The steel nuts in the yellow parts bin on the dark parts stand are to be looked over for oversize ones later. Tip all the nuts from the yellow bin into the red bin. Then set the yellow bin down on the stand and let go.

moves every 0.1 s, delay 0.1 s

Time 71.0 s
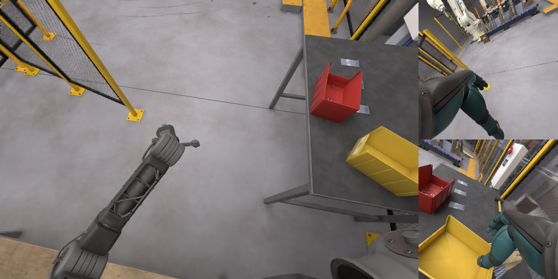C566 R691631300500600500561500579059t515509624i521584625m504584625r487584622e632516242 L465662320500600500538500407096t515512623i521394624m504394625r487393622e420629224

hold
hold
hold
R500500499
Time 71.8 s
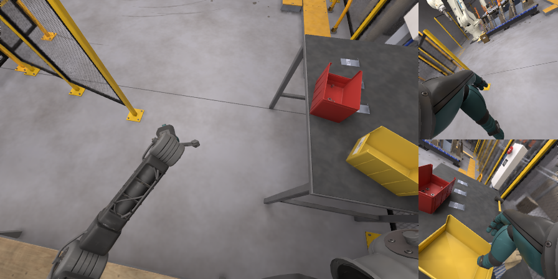C566 R691631299500600500561500579059t515509624i521584625m504584625r487584622e632516241 L465662320500600500538500407096t515512623i521394624m504394625r487393622e420629224

hold
hold
hold
hold
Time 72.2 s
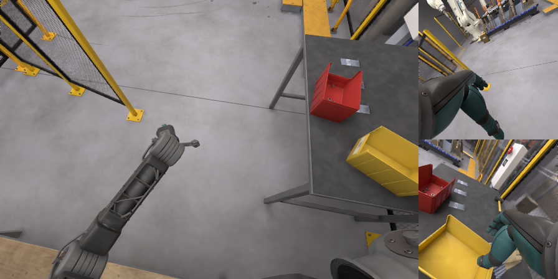C566 R691631299500600500561500579059t515509624i521584625m504584625r487584622e632516241 L465662320500600500538500407096t515512623i521394624m504394625r487393622e420629224

done
